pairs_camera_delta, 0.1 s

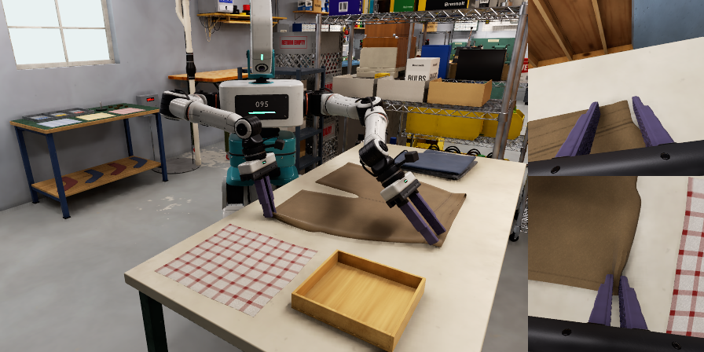R 18 107 1119, 24 95 19, -54 30 -79, 11. L 438 148 960, 56 81 -18, -63 27 -73, 55. Base. Camera 499, -2 -94 -34

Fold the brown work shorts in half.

R: position x=-1 y=+4 z=+1 rotation rx=+0.0 ry=-0.1 rz=+0.3 grip=-11 | L: position x=-1 y=+7 z=+2 rotation rx=+0.1 ry=+0.0 rz=+0.0 | base forward=+0 left=+0 turn_left=+0.0
